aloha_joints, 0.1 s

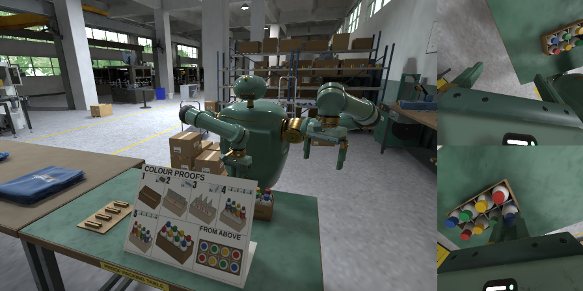R joints 119 -5 -103 88 -98 92 -117, 417 94 974, 0 0 -100, -4 -100 0, 22. L joints 161 68 -127 101 164 -136 56, 422 416 1140, 0 0 -100, -39 -92 0, 110. Torso joints 267. Base. Camera 1215 505 1432, -80 -51 -31, -53 85 -1
[2.807, 1.195, -2.210, 1.755, 2.861, -2.367, 0.984, 1.00, 2.078, -0.080, -1.789, 1.537, -1.713, 1.611, -2.043, 0.20, 0.267, 0.000, 0.000, 0.000]

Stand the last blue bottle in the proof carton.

[2.807, 1.195, -2.210, 1.756, 2.861, -2.367, 0.984, 1.00, 2.070, -0.079, -1.795, 1.540, -1.719, 1.603, -2.038, 0.15, 0.267, 0.000, 0.000, 0.000]
